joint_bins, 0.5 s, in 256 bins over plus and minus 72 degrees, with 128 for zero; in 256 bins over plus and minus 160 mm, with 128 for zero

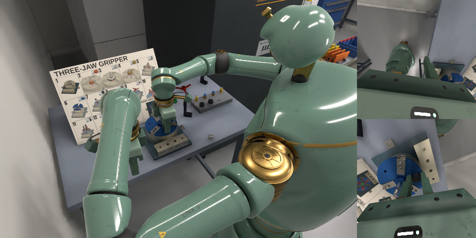R joints 95 -3 -81 80 -139 121 166, 465 82 88, 0 -1 -100, -81 59 0, 23. L joints 100 71 -70 124 151 -135 -19, 399 322 170, -1 1 -100, 83 -56 -1, 38. Torso joints 260. Base. Camera 77 567 685, 42 -62 -67, -83 -56 0

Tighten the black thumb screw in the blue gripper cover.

137 129 117 128 148 113 44 88 128 128 128 128 128 128 128 89 128 128 128 128
